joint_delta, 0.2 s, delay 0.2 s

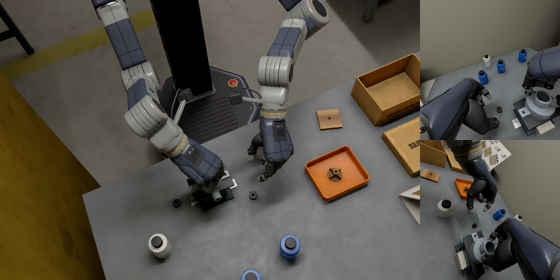R joints -2 61 3 63 21 -94 -34, 650 -124 122, 0 0 -100, 76 65 0, 14, tips 15 25 124, 15 63 125, 6 45 63, -10 43 56, -22 42 51. L joints 10 68 -53 64 42 -67 51, 673 -11 113, 2 -42 -91, -100 -5 0, 25, tips 15 -19 124, 15 -75 125, 6 -43 74, -10 -40 66, -21 -39 59. Torso joints 529. Base. Camera 1059 -171 1027, -48 8 -87, 34 93 -10

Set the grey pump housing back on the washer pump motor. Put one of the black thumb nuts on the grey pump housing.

R500512500498500491504506t500495500i500505500m500500500r500500500l500499500 L492489498483493521495500t500499500i501500500m500500500r500500500l500500500 B500500500
